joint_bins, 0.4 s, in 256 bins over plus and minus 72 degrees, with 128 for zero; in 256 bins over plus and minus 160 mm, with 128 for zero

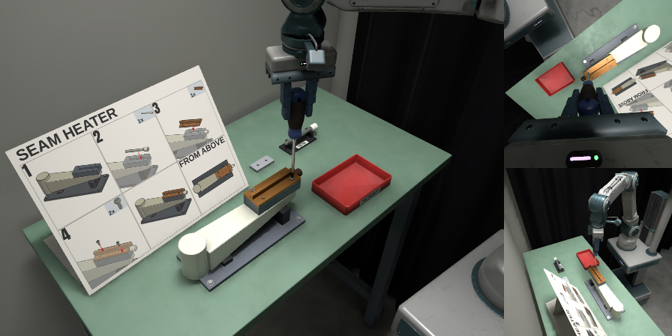R joints -8 14 32 83 -7 85 -119, 454 257 275, 0 0 -100, 37 93 0, 31. Torso joints 430. Camera -62 712 730, 62 -43 -66, -57 -82 -1

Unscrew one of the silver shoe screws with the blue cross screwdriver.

119 126 116 128 131 127 217 50 128
